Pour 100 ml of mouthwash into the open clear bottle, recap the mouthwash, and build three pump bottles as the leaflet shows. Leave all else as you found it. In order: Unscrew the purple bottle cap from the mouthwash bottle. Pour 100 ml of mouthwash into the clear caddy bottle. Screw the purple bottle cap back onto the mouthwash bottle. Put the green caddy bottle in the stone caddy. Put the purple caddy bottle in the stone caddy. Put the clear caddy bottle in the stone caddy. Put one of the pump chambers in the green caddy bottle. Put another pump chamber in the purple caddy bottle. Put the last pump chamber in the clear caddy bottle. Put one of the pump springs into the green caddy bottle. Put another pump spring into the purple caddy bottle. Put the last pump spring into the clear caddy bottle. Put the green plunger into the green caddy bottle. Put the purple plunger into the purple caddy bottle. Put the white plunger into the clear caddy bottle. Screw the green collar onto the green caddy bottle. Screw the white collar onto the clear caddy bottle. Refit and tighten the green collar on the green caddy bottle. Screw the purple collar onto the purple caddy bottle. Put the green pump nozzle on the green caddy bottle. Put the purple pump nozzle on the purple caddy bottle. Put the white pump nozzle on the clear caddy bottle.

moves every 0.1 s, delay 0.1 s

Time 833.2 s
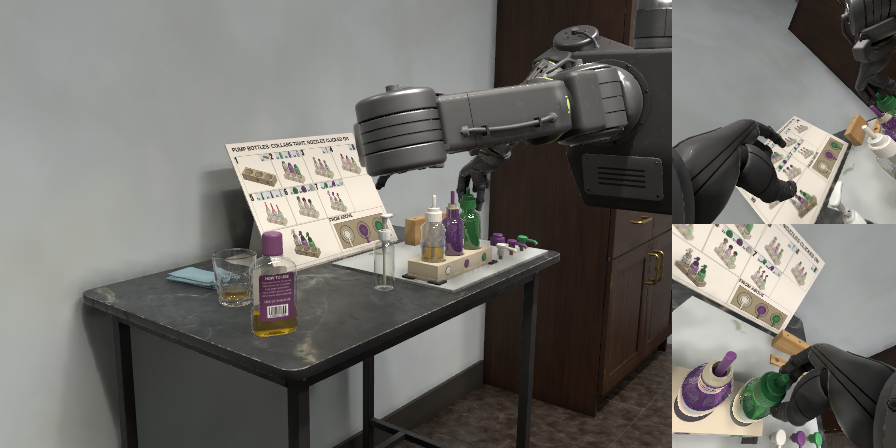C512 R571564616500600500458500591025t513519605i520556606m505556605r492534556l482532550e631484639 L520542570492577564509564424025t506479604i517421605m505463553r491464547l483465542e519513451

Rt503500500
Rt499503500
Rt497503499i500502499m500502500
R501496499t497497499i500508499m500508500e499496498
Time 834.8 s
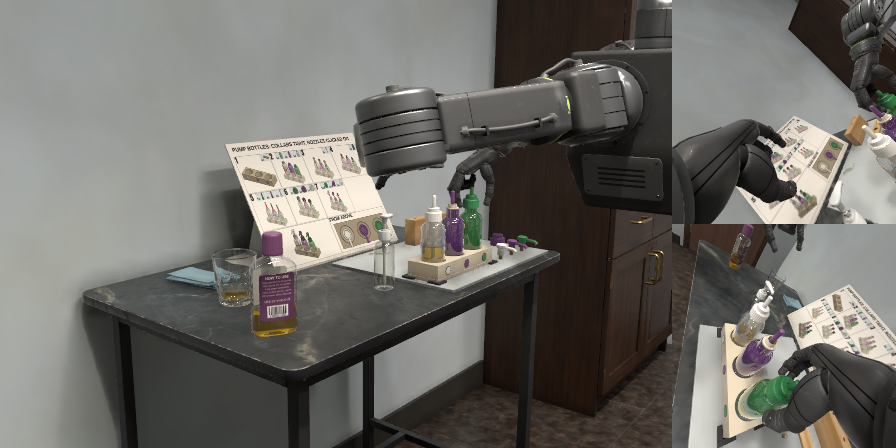C512 R572562615503600501402503478044t513511604i520568605m505567605r492534556l482532550e659492645 L520542570492577564509564424025t506479604i517421605m505463553r491464547l483465542e519514451

R499497501498436502500
R500498499498432501500
R500498498497430501500
R500498497497429501500e454515500
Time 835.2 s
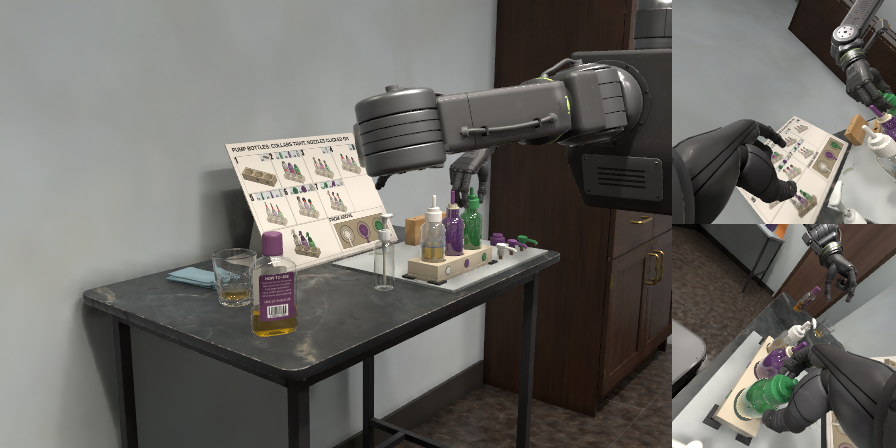C512 R571562616502600503441503419044t513511604i520568605m505567605r492534556l482532550e653501646 L520542570492577564509564424025t506479604i517421605m505463553r491464547l483465542e519514451

R501498497497428500500e446504496
R501498497497435500500e445490492
R500498498498455500500
R500498499499476499500
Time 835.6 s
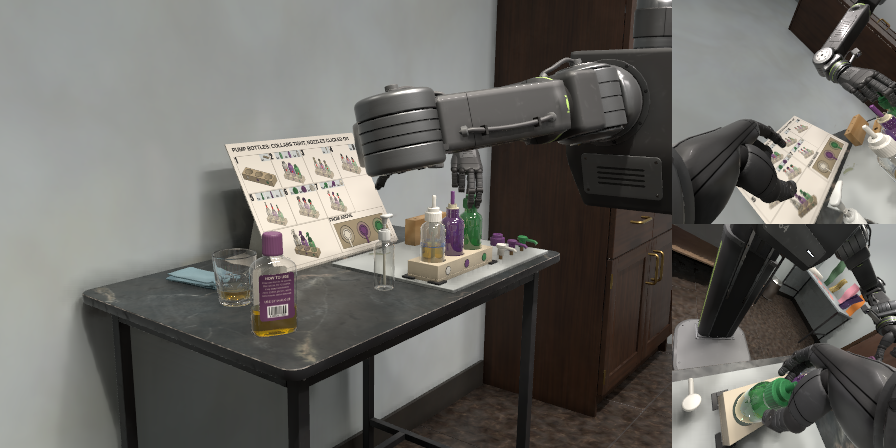C512 R571561615499600500508500400044t513511604i520568605m505567605r492534556l482532550e638501645 L520542570492577564509564424025t506479604i517421605m505463553r491464547l483465542e519513451

hold
R502499500
hold
hold
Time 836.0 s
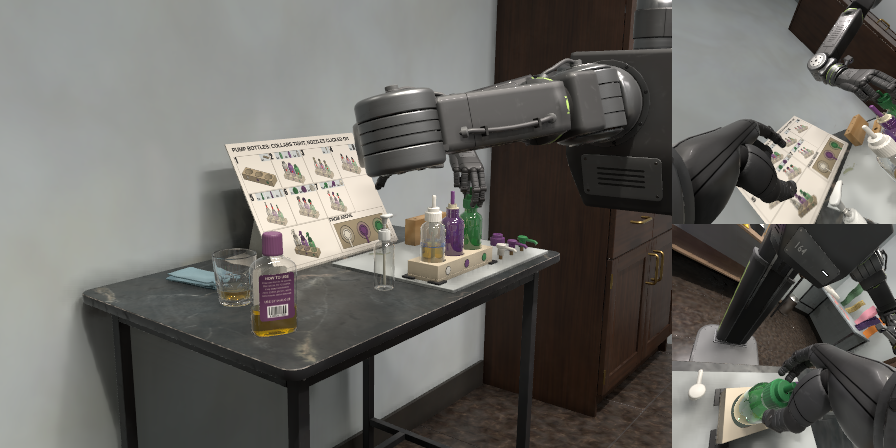C512 R571561615500600500516500401044t513511604i520568605m505567605r492534556l482532550e636500644 L520542570492577564509564424025t506479604i517421605m505463553r491464547l483465542e519513451

hold
hold
hold
hold
